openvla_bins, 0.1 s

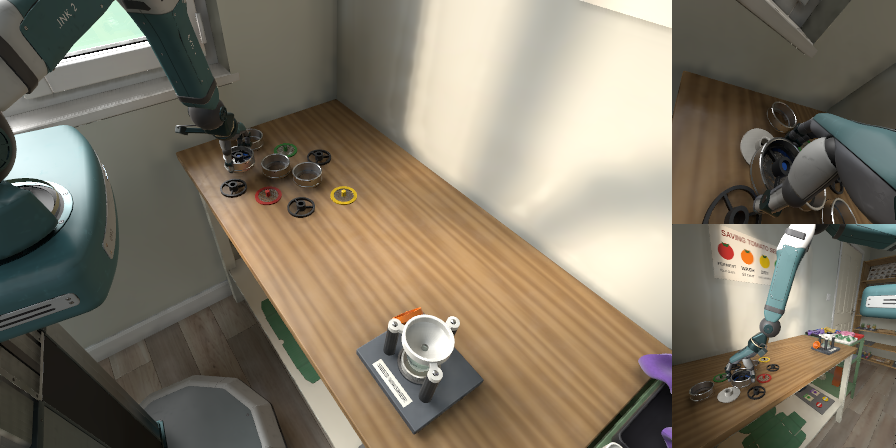R -267 -182 1075, 0 69 73, 21 -71 67, 76, tips 16 0 125, 21 91 126, 4 92 126. Camera 718, 0 -69 -72

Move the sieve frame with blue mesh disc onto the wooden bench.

131 134 123 128 130 130 162 128 128 128 128 128 128 128 128 128
